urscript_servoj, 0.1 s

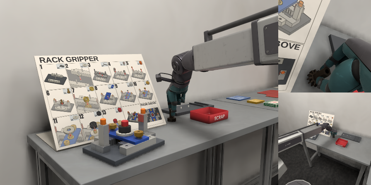R joints 20 80 206 -16 -46 27, 781 -290 38, 0 0 -100, 77 -64 0, 0, tips 15 38 121, 17 62 122, 7 32 72, -8 28 65, -17 31 57. Torso joints 713. Camera 165 490 280, 71 -69 -16, -70 -72 -1
servoj([0.3481, 1.4023, 0.206, -0.2839, -0.8040, 0.4783])
rq_move(255)
set_thumb([0.015, 0.038, 0.121])
set_index([0.017, 0.062, 0.122])
set_middle([0.007, 0.032, 0.072])
set_ring([-0.008, 0.028, 0.065])
set_little([-0.017, 0.031, 0.057])
set_torso([0.713])

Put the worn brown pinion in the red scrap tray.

servoj([0.3482, 1.4107, 0.205, -0.2814, -0.8123, 0.4748])
set_thumb([0.021, 0.066, 0.106])
set_index([0.021, 0.033, 0.110])
set_middle([0.007, 0.033, 0.070])
set_ring([-0.008, 0.029, 0.063])
set_little([-0.016, 0.031, 0.057])
